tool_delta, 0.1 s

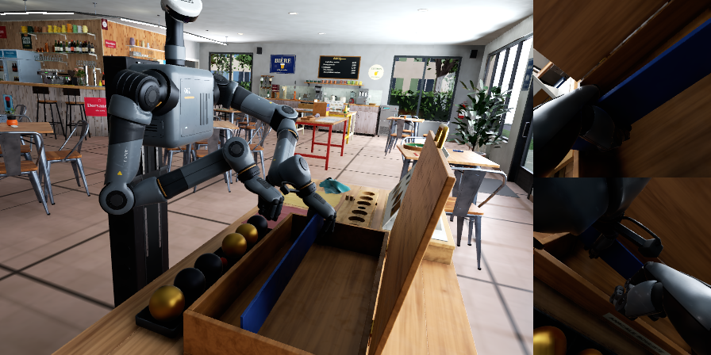R 24 370 888, -2 100 0, 92 2 -40, 0, tips 36 60 106, 25 42 64, 6 40 65, -13 37 60. L 180 431 937, -4 100 2, -92 -4 39, 0, tips 15 -37 123, 23 -45 123, 6 -45 121, -12 -43 119. Base. Camera 495, 1 26 97, 100 -6 0

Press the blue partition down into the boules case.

R499504502501500500500t501504496i500500501m500500500r500500500 L499495515500500499500t507466482i499515492m500504498r500500500
